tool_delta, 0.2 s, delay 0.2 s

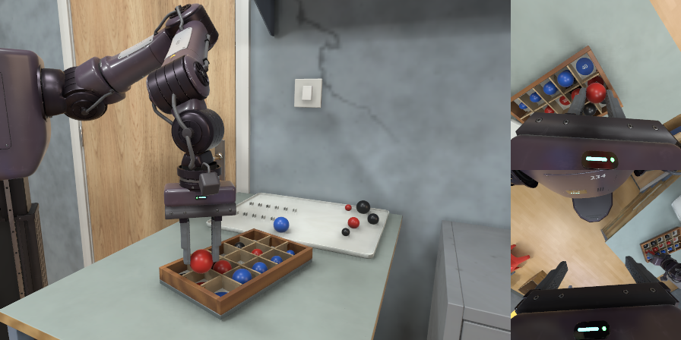R -493 -134 546, 0 100 0, 90 0 44, 110. L -89 263 551, -1 100 0, -98 0 -22, 36. Base. Camera 336, 0 21 98, 100 -1 0

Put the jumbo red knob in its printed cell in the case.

R500500500500500500500 L500500518500500500464 B500500500
